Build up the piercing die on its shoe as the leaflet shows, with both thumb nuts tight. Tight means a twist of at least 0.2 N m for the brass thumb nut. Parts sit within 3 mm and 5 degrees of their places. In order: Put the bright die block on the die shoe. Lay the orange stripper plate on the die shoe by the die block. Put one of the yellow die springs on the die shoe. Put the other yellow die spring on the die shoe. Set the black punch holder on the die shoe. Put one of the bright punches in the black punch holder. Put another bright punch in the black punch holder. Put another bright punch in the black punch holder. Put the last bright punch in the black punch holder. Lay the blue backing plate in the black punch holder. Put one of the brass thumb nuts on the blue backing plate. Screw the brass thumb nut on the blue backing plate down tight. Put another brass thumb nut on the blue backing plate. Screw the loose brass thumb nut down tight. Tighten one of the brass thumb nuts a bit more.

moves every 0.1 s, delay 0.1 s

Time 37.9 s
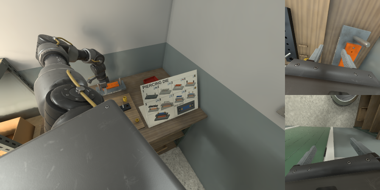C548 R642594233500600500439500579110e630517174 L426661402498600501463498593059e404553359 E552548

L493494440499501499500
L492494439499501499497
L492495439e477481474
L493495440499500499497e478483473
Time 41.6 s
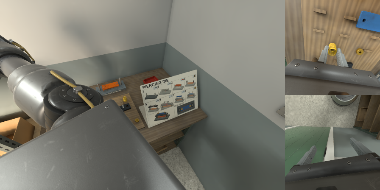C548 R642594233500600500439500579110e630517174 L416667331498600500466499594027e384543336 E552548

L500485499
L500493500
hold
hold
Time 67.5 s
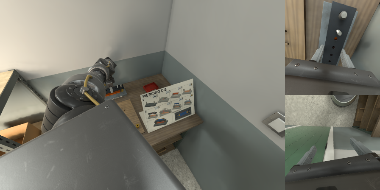C548 R642593233500600500439500579110e630517173 L430682430499600501461499592052e448587370 E552548

hold
hold
L500499500
L499490499e487483504
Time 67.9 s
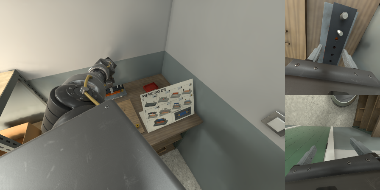C548 R642594233500600500439500579110e630518174 L430682430499600501461499592064e448587371 E552548

L500481495500499500496e467467505
L501482484e447462499
L504488475e444469492
L504493470500501500500e451477487
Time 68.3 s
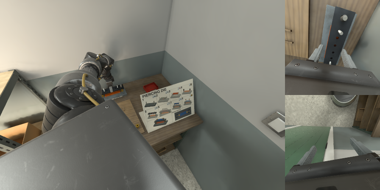C548 R642594233500600500439500579110e630518173 L430677427499600501461499592060e436577371 E552548

L505496465500501500496
L506498456
L508499446499500499496
L508499441
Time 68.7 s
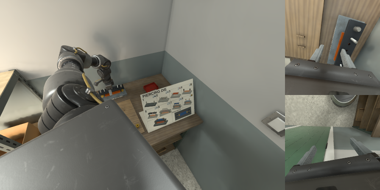C548 R642594233500600500439500579110e630517174 L432675414498600502462497592056e417567366 E552548

L507499440498499499496
L507499441
L507500442499500499496
L507500441
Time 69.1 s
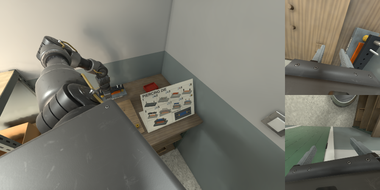C548 R642594233500600500439500579110e630518174 L435674391498600501461498592048e408556362 E552548

L507500442499500499496
L507499442
L507499443499500499496
L507498443
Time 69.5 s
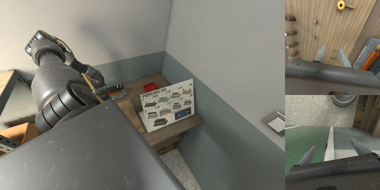C548 R642594233500600500439500579110e630517174 L437674367499600501461498592040e405551359 E552548

L507499444499500500496
L507499443
L507499444499500500496
L507499445
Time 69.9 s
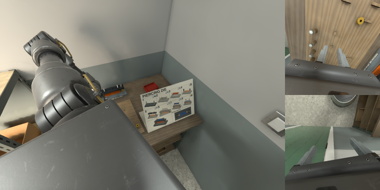C548 R642594233500600500439500579110e630517174 L440673341499600501461499592028e405554360 E552548

L506502453
L504507467
L501509483
L501506493
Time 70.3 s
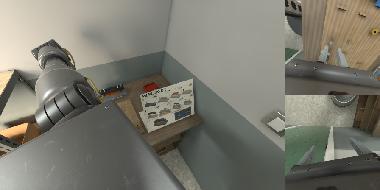C548 R642594233500600500439500579110e630517174 L442674326499600500461499592028e406561360 E552548

hold
L500500500
hold
L500501500
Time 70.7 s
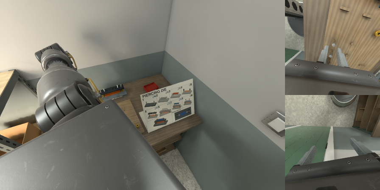C548 R642594233500600500439500579110e630517174 L442676324499600500462500592028e407563360 E552548

L499507502
L498514503501500500500
L497519503
L498521501
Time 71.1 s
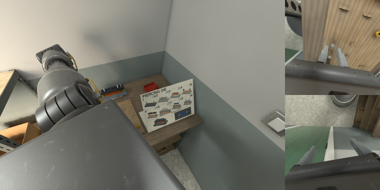C548 R642594233500600500439500579110e630517174 L442679324499600501461499592028e407565360 E552548

L499519500
L500514500
L500507501
L500503500
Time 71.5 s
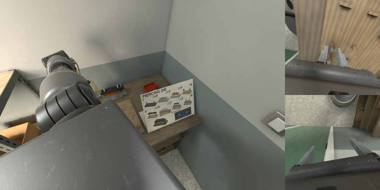C548 R642594233500600500439500579110e630517174 L441686325499600501461499592028e409571360 E552548

hold
L500500500500500500472
hold
hold
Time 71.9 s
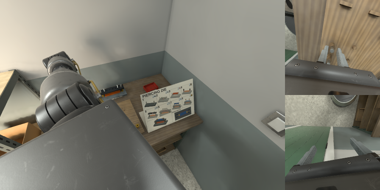C548 R642594233500600500439500579110e630517174 L441687325499600501461499592028e409571360 E552548

hold
L500500500
hold
L500499500
L500495500
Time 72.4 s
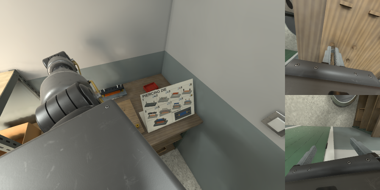C548 R642594233500600500439500579110e630517174 L441687325499600501461499592011e409571360 E552548

L500490500
L500483500
L500476500
L500477500
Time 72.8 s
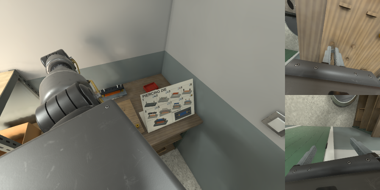C548 R642594233500600500439500579110e630517174 L441683325499600501462499592011e408568360 E552548

L500482500
L500490500
hold
hold
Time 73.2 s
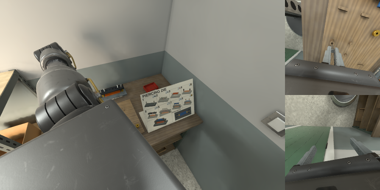C548 R642594233500600500439500579110e630517174 L441676325499600501461499592011e406562360 E552548

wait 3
L500500500
hold
hold
L497499513
L494497527
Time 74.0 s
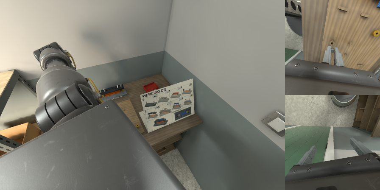C548 R642594233500600500439500579110e630517174 L441676325499600501461499592011e406562360 E552548

L491495542
L490494550
L489494555
L488494557
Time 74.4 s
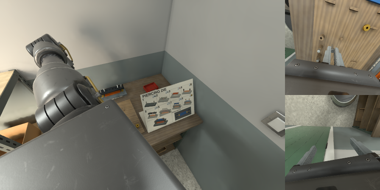C548 R642594233500600500439500579110e630517174 L438674340499600501461499592011e405553359 E552548

L488494556
L488493556501500500500e495492496
L488493557
L488494557
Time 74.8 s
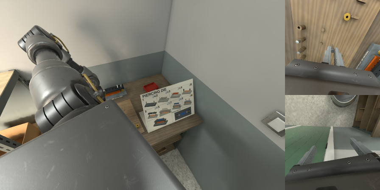C548 R642594233500600500439500579110e630518174 L434672363499600501461499592011e403547358 E552548

L487494556
L488494556
L489494557
L489493557
